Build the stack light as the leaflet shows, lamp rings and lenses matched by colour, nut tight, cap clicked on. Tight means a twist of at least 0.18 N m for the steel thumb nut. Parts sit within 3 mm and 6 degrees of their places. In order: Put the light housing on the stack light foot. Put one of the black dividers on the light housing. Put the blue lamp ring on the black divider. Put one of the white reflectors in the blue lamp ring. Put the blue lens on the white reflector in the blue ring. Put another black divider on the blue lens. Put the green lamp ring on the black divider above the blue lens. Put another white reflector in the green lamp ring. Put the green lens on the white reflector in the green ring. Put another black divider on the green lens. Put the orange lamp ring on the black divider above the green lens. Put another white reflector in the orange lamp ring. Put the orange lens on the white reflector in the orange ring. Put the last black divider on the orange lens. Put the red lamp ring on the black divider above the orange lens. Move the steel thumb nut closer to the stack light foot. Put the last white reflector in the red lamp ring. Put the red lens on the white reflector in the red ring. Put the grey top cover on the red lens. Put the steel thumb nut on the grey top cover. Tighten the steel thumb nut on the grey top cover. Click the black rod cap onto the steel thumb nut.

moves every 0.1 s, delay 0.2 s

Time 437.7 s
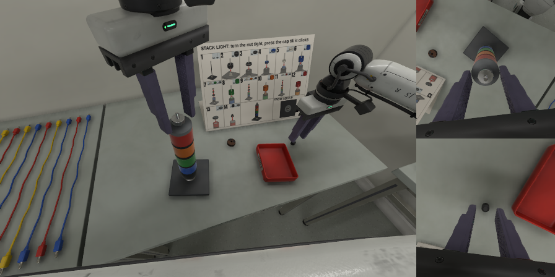C552 R582614339499600500406499465034e624549278 L487558306501600499432500427048e415508290 E495552

R500506500 L499482500500496500500e500483494
R500507500 L498479499500494499500e498480490
R500507501 L493479499498491496500e488487488
R500508500 L486484499497489493500
R500508500 L482492499496488491500
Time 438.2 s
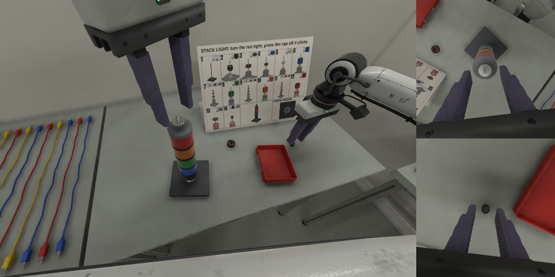C552 R581619339499600500406499465034e623550278 L485550306504600498439501421048e413501287 E495552

R500508500 L482497498495489491500
R500507500 L482498498495489491500
R500505500 L482499497496489491500
R500504500 L482500498496489491500
R500503500 L482500498496490491500
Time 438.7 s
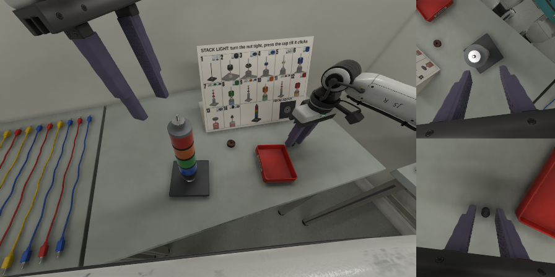C552 R582623339499600500406499465034e623551278 L475547305522597494459503409048e396507280 E495552

L482501497497490490500
L481502497497489490500
L481503496497489490500
L482505496498490490500
L483506496498490490500
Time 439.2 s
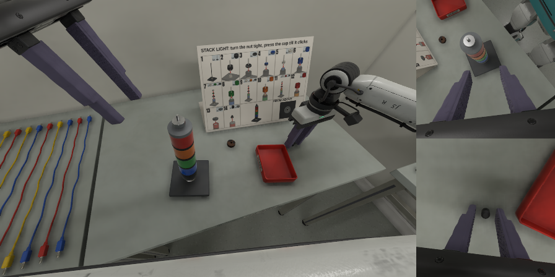C552 R582624339499600500406499465034e623551278 L465548303542591495479504402048e381517268 E495552

L483507496499490489500
L482508496499489489500
L481509496499489490500
L483508496500491490500
L485507496500492491500
